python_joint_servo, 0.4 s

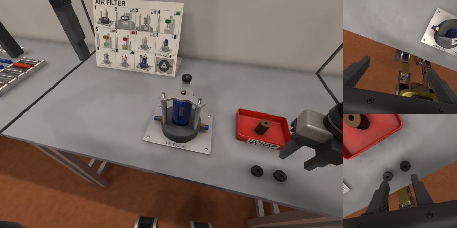R joints 76 80 -75 141 -90 93 -93, 276 -269 106, 0 0 -100, -44 -90 0, 42. L joints -16 134 42 114 -44 88 -134, 331 229 314, 0 0 -100, 0 -100 0, 110. Torso joints 409. Base. Head 5 50. Camera 117 7 428, 64 6 -77, 9 -100 0
right.servo_j([1.328, 1.396, -1.309, 2.469, -1.577, 1.617, -1.616])
right.gripper.move(0.042)
left.servo_j([-0.275, 2.331, 0.741, 1.997, -0.771, 1.543, -2.333])
left.gripper.move(0.110)
torso.move(0.409)
base.move(0.000, 0.000, 0.000)
head.move(0.086, 0.873)

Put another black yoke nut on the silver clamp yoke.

right.servo_j([1.239, 1.444, -1.363, 2.471, -1.689, 1.528, -1.927])
head.move(0.086, 0.871)
